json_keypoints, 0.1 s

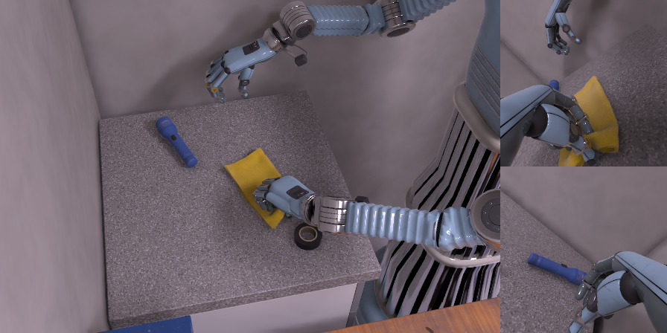R 592 -272 978, 1 1 -100, 100 0 1, 40, tips 16 61 127, 24 117 127, 7 118 127, -11 118 123, -28 121 106. L 535 39 889, 3 -6 -100, -40 91 -7, 20, tips 16 -73 126, 25 -109 127, 7 -110 127, -11 -107 123, -28 -109 106. Camera 773 812 1935, -13 -65 -75, -98 20 0
{"right": {"points": [591.2, -272.9, 1097.7, 561.9, -272.3, 977.6, 621.8, -272.2, 977.9], "thumb": [16.1, 61.1, 127.3], "index": [24.4, 117.0, 127.5], "middle": [6.6, 117.8, 127.2], "ring": [-11.0, 118.4, 122.7], "little": [-27.6, 120.9, 106.1]}, "left": {"points": [531.7, 46.1, 1008.6, 526.6, 57.0, 887.5, 542.9, 20.2, 890.2], "thumb": [16.5, -72.6, 126.0], "index": [25.0, -108.8, 127.2], "middle": [6.9, -110.1, 126.8], "ring": [-11.0, -106.7, 122.7], "little": [-27.6, -109.3, 106.2]}}

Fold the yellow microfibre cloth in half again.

{"right": {"points": [591.5, -272.6, 1097.6, 562.3, -272.0, 977.5, 622.1, -272.0, 977.8], "thumb": [16.2, 61.0, 127.4], "index": [24.5, 116.1, 127.5], "middle": [6.6, 117.6, 127.2], "ring": [-11.0, 118.3, 122.8], "little": [-27.9, 121.1, 106.1]}, "left": {"points": [532.3, 44.7, 1009.3, 527.6, 54.5, 888.5, 541.9, 22.1, 890.5], "thumb": [16.5, -74.4, 125.5], "index": [24.9, -106.1, 127.3], "middle": [6.9, -108.2, 126.9], "ring": [-11.0, -105.0, 122.6], "little": [-27.2, -108.0, 106.2]}}
